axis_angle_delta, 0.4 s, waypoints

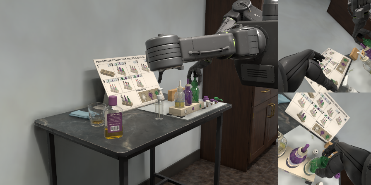R 441 -126 146, -2 0 -100, 98 -18 -2, 42, tips 14 12 105, 20 65 106, 6 67 106, -9 34 54, -18 33 49. L 475 136 220, 47 -43 -77, -57 51 -64, 80, tips 13 7 104, 18 -86 105, 3 -85 106, -11 -86 103, -24 -86 87. Base. Camera -310 1153 397, 65 -73 -20, -75 -66 -1

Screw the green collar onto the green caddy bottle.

right position: 0.0 -0.2 0.0; rotation: 0.01 -0.01 1.00 55.3; gripper: 4.4; thumb: -0.1 0.0 0.0; index: 0.0 0.3 0.0; middle: 0.0 0.2 0.0; ring: 0.0 0.0 0.1; little: 0.0 0.0 0.0
left position: 0.0 -0.1 0.0; rotation: -0.31 -0.85 0.42 0.1; gripper: 8.0; thumb: 0.1 0.0 0.0; index: 0.0 0.0 0.0; middle: 0.0 0.0 0.0; ring: 0.0 0.0 0.0; little: 0.0 0.0 0.0
base: 0.0 0.0 0.0
